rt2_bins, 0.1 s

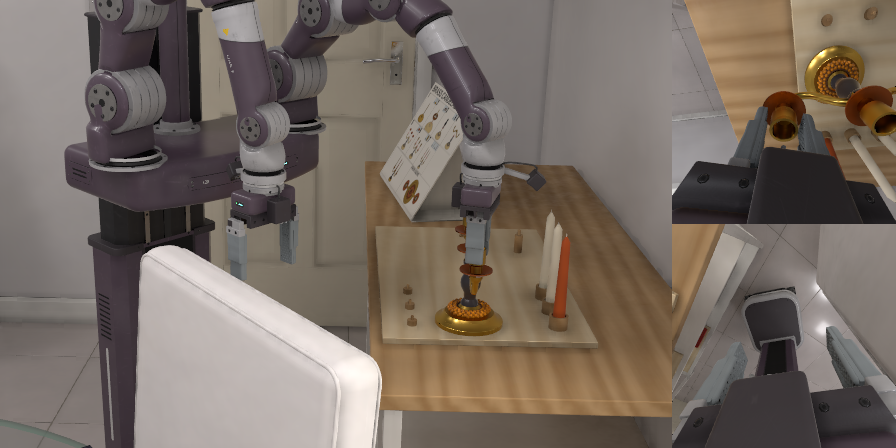R 327 -123 196, 0 0 -100, 0 -100 0, 94. L 515 187 187, 0 0 -100, -43 90 0, 38. Base. Camera 1423 -1092 751, -66 68 -32, 71 70 2

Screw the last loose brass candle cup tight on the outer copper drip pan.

0 128 128 128 128 128 128 0 128 128 128 128 128 172 152 128 128 128
